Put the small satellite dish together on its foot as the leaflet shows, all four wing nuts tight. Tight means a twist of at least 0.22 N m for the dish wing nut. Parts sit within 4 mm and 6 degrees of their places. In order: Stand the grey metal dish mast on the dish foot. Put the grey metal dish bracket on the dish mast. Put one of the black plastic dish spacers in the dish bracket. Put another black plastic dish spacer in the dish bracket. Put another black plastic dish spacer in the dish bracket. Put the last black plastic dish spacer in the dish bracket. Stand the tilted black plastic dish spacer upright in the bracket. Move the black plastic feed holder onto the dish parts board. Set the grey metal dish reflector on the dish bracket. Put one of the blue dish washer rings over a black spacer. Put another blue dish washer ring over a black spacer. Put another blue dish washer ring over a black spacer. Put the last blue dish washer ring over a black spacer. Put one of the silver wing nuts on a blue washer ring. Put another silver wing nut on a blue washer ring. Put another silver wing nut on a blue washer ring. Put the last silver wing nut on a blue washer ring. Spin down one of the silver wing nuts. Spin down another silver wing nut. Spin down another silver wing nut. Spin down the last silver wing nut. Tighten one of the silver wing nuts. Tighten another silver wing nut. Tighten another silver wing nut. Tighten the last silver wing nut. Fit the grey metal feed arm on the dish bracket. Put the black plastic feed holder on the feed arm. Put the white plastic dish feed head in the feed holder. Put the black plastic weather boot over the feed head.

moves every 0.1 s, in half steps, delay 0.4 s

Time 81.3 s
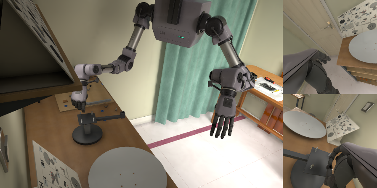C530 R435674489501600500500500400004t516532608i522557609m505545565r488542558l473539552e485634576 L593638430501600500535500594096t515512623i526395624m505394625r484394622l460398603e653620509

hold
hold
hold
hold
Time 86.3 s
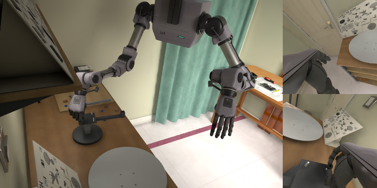C530 R436679476500600501495501400004t516531608i522556609m505545565r488542558l473539552e487627561 L593638430500600500535500594096t515512623i526395624m505394625r484394622l460398603e653619509

R499502502
R499506502
R499510502
R500514500
R499516502i500498500
R499514502i500498499
R499512502t500502500i500497500
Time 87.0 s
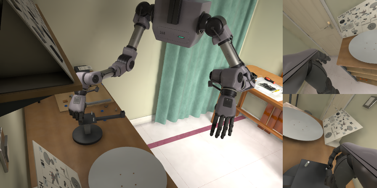C530 R436680476500600501495501400004t516531608i522556609m505545565r488542558l473539552e487627561 L593638430500600500535500594096t515512623i526395624m505394625r484394622l460398603e653619509

R500510500i500497499
R500496500
R499492502t500502500i500497499
Ri500496499
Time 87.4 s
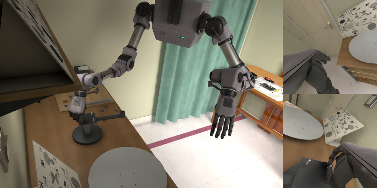C530 R436682476500600501495501400000t516535607i522555608m505545565r488542558l473539552e487627561 L593638429500600500535500594096t515512623i526395624m505394625r484394622l460398603e653619509

hold
Rt500502499
R499504502
R499508502
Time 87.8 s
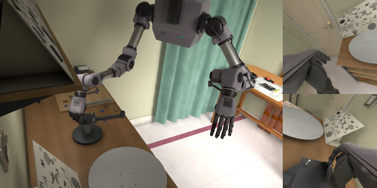C530 R436682476499600501495501400000t516536607i522554609m505545565r488542558l473539552e487627561 L593637429500600500535500594096t515512623i526395624m505394625r484394622l460398603e653619509

R499512502
Rt500501500
hold
hold
R500506504
